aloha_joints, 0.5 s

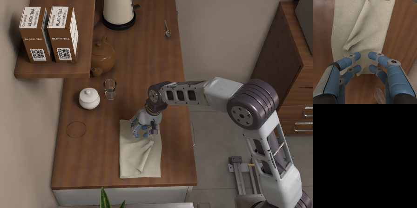R joints 44 28 104 20 38 -69, 754 -368 950, 29 2 -96, 94 18 29, 16, tips 18 -17 147, 18 15 147, -18 17 146, -18 -17 146. Torso joints 378. Camera 781 403 2211, -6 -58 -81, -100 5 4
[0.766, 0.488, 1.822, 0.354, 0.666, -1.208, 0.13, 0.018, -0.017, 0.147, 0.018, 0.015, 0.147, -0.018, 0.017, 0.146, -0.018, -0.017, 0.146, 0.378]

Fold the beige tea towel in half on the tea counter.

[0.685, 0.726, 1.417, 0.025, 0.967, -1.090, 0.14, 0.018, -0.017, 0.147, 0.018, 0.016, 0.147, -0.018, 0.017, 0.146, -0.018, -0.017, 0.147, 0.378]
